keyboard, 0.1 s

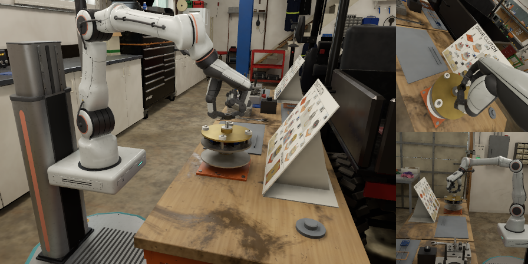R 97 263 856, 0 100 -1, 96 0 29, 8, tips 25 46 154, 25 86 156, 9 64 89, -14 61 79, -31 60 72. Base. Camera 419, 0 33 94, 100 -1 0

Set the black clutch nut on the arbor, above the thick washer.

> f1 s1 x8
